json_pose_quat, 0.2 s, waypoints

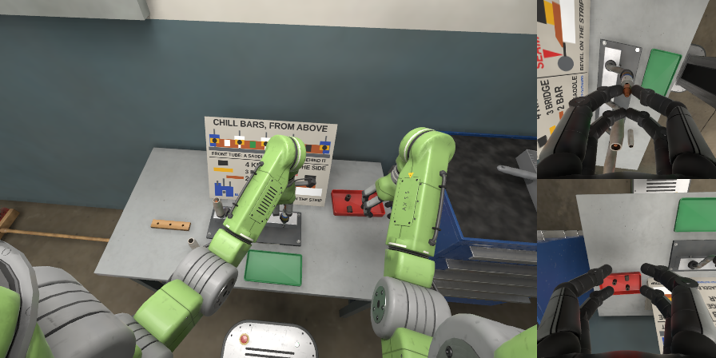R 464 -281 1041, 0 0 -100, -1 100 0, 39, tips 18 -27 146, 18 28 146, -18 28 147, -18 -27 146. L 474 0 990, 0 0 -100, -99 -16 0, 9, tips 19 13 146, 18 -12 146, -18 -6 143, -18 6 143. Base. Head 5 55. Camera 105 5 1666, 57 5 -82, 9 -100 0
{"right": {"position": [0.464, -0.281, 1.041], "rotation": [0.001, 0.003, -1.000, -0.001], "gripper": 0.039, "thumb": [0.018, -0.027, 0.146], "index": [0.018, 0.028, 0.146], "middle": [-0.018, 0.028, 0.147], "ring": [-0.018, -0.027, 0.146]}, "left": {"position": [0.474, 0.000, 0.990], "rotation": [0.001, -0.762, 0.648, 0.000], "gripper": 0.009, "thumb": [0.019, 0.013, 0.146], "index": [0.018, -0.012, 0.146], "middle": [-0.018, -0.006, 0.143], "ring": [-0.018, 0.006, 0.143]}, "base": [0.000, 0.000, 0.000], "head": [0.086, 0.959]}

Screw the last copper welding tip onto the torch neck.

{"right": {"thumb": [0.018, -0.026, 0.146], "ring": [-0.018, -0.028, 0.146]}, "left": {"position": [0.473, 0.000, 0.989], "rotation": [0.001, -0.761, 0.649, 0.000], "gripper": 0.000, "thumb": [0.019, 0.005, 0.142], "index": [0.015, 0.000, 0.141], "middle": [-0.018, -0.001, 0.141], "ring": [-0.018, 0.001, 0.141]}, "head": [0.087, 0.959]}
